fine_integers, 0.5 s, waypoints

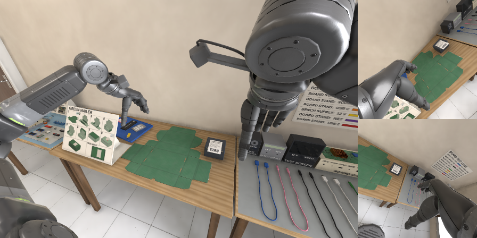R 363 59 1254, 0 0 -100, 100 0 0, 96, tips 15 -12 123, 21 106 124, 4 106 125, -13 107 122, -28 104 102. L 392 456 1176, 0 0 -100, -100 0 0, 96, tips 15 12 123, 21 -106 124, 4 -106 125, -13 -107 122, -28 -104 102. Base. Head 33 29. Camera 74 49 1446, 72 47 -50, 54 -84 -1
36274,5869,125385,-22209,-22213,29,9600,1493,-1194,12309,2112,10563,12425,394,10617,12531,-1256,10667,12163,-2816,10435,10224,39166,45637,117608,-22168,22192,18,9600,1502,1198,12309,2112,-10565,12424,400,-10619,12530,-1256,-10691,12154,-2817,-10436,10223,0,0,0,5740,5118

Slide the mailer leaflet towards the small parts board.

36312,6038,125388,-22214,-22211,27,9600,1493,-1193,12310,2113,10562,12425,393,10616,12531,-1256,10666,12164,-2816,10434,10224,39212,45785,117555,-22223,22226,-2,9600,1502,1197,12309,2112,-10565,12424,400,-10619,12530,-1257,-10691,12154,-2817,-10436,10223,2959,6577,383,5741,5118
